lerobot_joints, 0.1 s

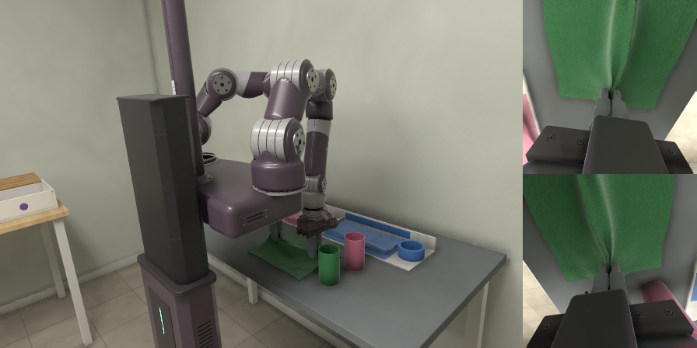R joints -20 36 51 113 -1 -20 -68, 246 -121 43, 0 1 -100, 100 -2 0, 7. L joints -36 38 46 109 1 -14 -57, 250 54 42, 0 0 -100, -100 4 0, 6. Torso joints 787. Base. Camera -480 -793 593, 60 75 -28, 76 -64 -7
{"right_j1.pos": -19.8, "right_j2.pos": 35.9, "right_j3.pos": 50.8, "right_j4.pos": 112.8, "right_j5.pos": -1.4, "right_j6.pos": -19.7, "right_j7.pos": -67.5, "right_grip.pos": 7, "left_j1.pos": -35.8, "left_j2.pos": 38.4, "left_j3.pos": 45.6, "left_j4.pos": 109.5, "left_j5.pos": 0.6, "left_j6.pos": -13.6, "left_j7.pos": -57.2, "left_grip.pos": 7, "t1.pos": 787.5, "forward.pos": 0.0, "left.pos": 0.0, "turn_left.pos": 0.0}

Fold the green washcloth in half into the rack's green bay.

{"right_j1.pos": -19.8, "right_j2.pos": 25.4, "right_j3.pos": 47.1, "right_j4.pos": 121.8, "right_j5.pos": -2.1, "right_j6.pos": -14.3, "right_j7.pos": -66.7, "right_grip.pos": 6, "left_j1.pos": -35.4, "left_j2.pos": 28.8, "left_j3.pos": 42.9, "left_j4.pos": 117.1, "left_j5.pos": 0.9, "left_j6.pos": -8.8, "left_j7.pos": -57.8, "left_grip.pos": 6, "t1.pos": 787.8, "forward.pos": 0.0, "left.pos": 0.0, "turn_left.pos": 0.0}
